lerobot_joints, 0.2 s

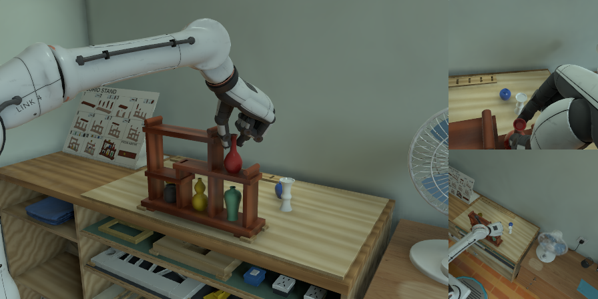R joints 12 -7 90 -9 63 10, 632 -45 236, 23 37 -90, 84 -54 0, 4, tips 22 48 176, 23 83 178, 9 64 89, -15 61 80, -31 59 73. Torso joints 256. Base. Camera -153 -505 475, 82 51 -28, 53 -85 0
{"j1.pos": 12.2, "j2.pos": -7.1, "j3.pos": 89.9, "j4.pos": -8.6, "j5.pos": 63.0, "j6.pos": 9.8, "grip.pos": 3, "thumb_x.pos": 21.5, "thumb_y.pos": 47.9, "thumb_z.pos": 176.3, "index_x.pos": 23.1, "index_y.pos": 82.8, "index_z.pos": 178.2, "middle_x.pos": 9.4, "middle_y.pos": 63.8, "middle_z.pos": 89.3, "ring_x.pos": -14.7, "ring_y.pos": 60.7, "ring_z.pos": 79.7, "little_x.pos": -31.1, "little_y.pos": 59.4, "little_z.pos": 72.7, "t1.pos": 256.1, "forward.pos": 0.0, "left.pos": 0.0, "turn_left.pos": 0.0}

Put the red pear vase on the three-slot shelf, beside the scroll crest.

{"j1.pos": 12.2, "j2.pos": -7.0, "j3.pos": 89.9, "j4.pos": -8.6, "j5.pos": 63.0, "j6.pos": 9.9, "grip.pos": 9, "thumb_x.pos": 21.5, "thumb_y.pos": 39.9, "thumb_z.pos": 176.3, "index_x.pos": 21.1, "index_y.pos": 91.8, "index_z.pos": 178.2, "middle_x.pos": 9.4, "middle_y.pos": 63.8, "middle_z.pos": 92.3, "ring_x.pos": -14.7, "ring_y.pos": 58.7, "ring_z.pos": 82.7, "little_x.pos": -31.1, "little_y.pos": 58.4, "little_z.pos": 74.7, "t1.pos": 256.1, "forward.pos": 0.1, "left.pos": 0.1, "turn_left.pos": 0.0}
